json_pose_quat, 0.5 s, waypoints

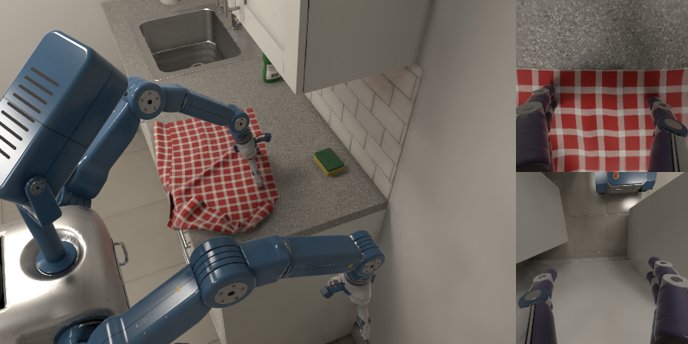R 659 -225 1015, 0 0 -100, 0 100 0, 126, tips 0 -75 146, 12 74 147, -12 74 147. L 666 382 927, 28 -5 -96, -27 -96 -3, 126, tips 0 75 145, 12 -74 147, -12 -75 147. Camera 253 -686 2095, 25 65 -72, 93 -38 -2
{"right": {"position": [0.659, -0.225, 1.015], "rotation": [0.001, 0.000, -1.000, 0.000], "gripper": 0.126, "thumb": [0.000, -0.075, 0.146], "index": [0.012, 0.074, 0.147], "middle": [-0.012, 0.074, 0.147]}, "left": {"position": [0.666, 0.382, 0.927], "rotation": [0.006, 0.980, -0.135, 0.144], "gripper": 0.126, "thumb": [0.000, 0.075, 0.145], "index": [0.012, -0.074, 0.147], "middle": [-0.012, -0.075, 0.147]}}

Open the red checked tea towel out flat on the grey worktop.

{"right": {"position": [0.659, -0.224, 1.015], "rotation": [0.000, 0.000, -1.000, 0.000]}, "left": {"position": [0.702, 0.386, 0.927], "rotation": [0.004, 0.979, -0.110, 0.172], "middle": [-0.012, -0.074, 0.147]}}
